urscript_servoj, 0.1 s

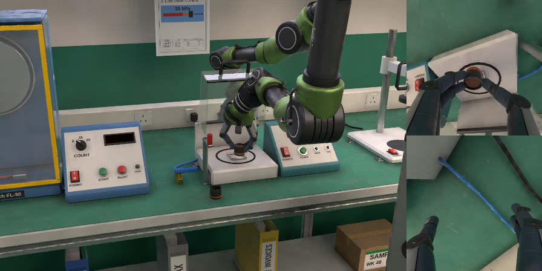R joints 18 38 40 -13 -116 -19, 569 -400 94, 0 0 -100, 100 0 0, 126, tips 0 -75 146, 12 74 147, -12 74 147. L joints -49 2 94 -34 -68 -99, 431 -118 113, 11 -29 -95, 94 34 0, 25, tips 0 21 145, 12 -22 146, -12 -22 146. Torso joints 813. Camera -149 1103 636, 47 -81 -34, -87 -50 0
servoj([0.3090, 0.6577, 0.6938, -0.2190, -2.0159, -0.3347]) # right
rq_move(0) # right
set_thumb([0.000, -0.075, 0.146]) # right
set_index([0.012, 0.074, 0.147]) # right
set_middle([-0.012, 0.074, 0.147]) # right
servoj([-0.8569, 0.0321, 1.6349, -0.5946, -1.1828, -1.7302]) # left
rq_move(203) # left
set_thumb([0.000, 0.021, 0.145]) # left
set_index([0.012, -0.022, 0.146]) # left
set_middle([-0.012, -0.022, 0.146]) # left
set_torso([0.813])

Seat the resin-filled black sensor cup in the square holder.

servoj([0.3087, 0.6549, 0.6997, -0.2189, -2.0189, -0.3352]) # right
servoj([-0.8278, 0.0953, 1.5553, -0.5508, -1.1074, -1.8100]) # left
rq_move(233) # left
set_thumb([0.000, 0.009, 0.141]) # left
set_index([0.012, -0.012, 0.144]) # left
set_middle([-0.012, -0.011, 0.143]) # left
